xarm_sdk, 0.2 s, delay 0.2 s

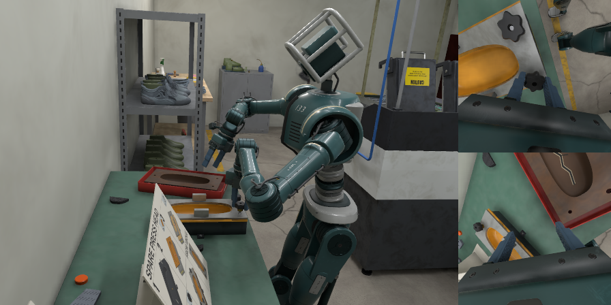R 416 -113 165, 41 12 -90, -45 -84 -32, 80. L 302 121 106, 1 -1 -100, -89 45 -1, 36. Base. Camera 379 1345 697, -2 -95 -31, -100 0 6
right.set_servo_cartesian([416.4, -113.1, 165.1, -160.5, -16.7, -34.0])
right.set_gripper_position(618)
left.set_servo_cartesian([301.8, 120.5, 106.4, -179.2, 0.0, -116.9])
left.set_gripper_position(277)
base.move(0.0, 0.0, 0.0)

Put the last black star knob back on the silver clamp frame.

right.set_servo_cartesian([416.3, -113.1, 165.2, -160.5, -16.7, -34.0])
left.set_servo_cartesian([301.1, 120.5, 96.5, -179.7, -0.2, -128.3])
left.set_gripper_position(0)
